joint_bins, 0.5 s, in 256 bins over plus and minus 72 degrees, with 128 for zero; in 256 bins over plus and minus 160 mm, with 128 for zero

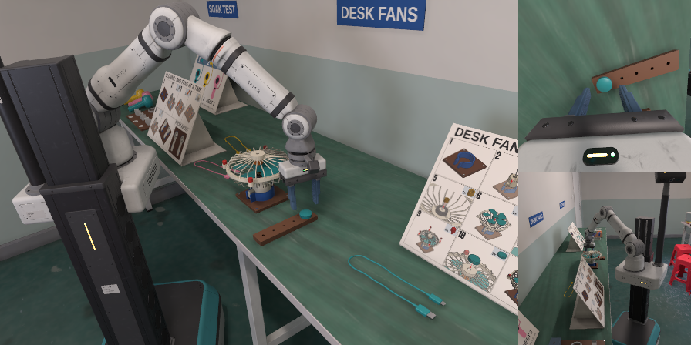R joints 113 51 83 0 45 -129, -187 -575 58, 0 0 -100, -26 97 0, 53. Torso joints 523. Base. Camera -1034 -479 603, 89 2 -46, -4 -99 -11

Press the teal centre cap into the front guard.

128 132 128 128 125 128 144 128 128 128 128
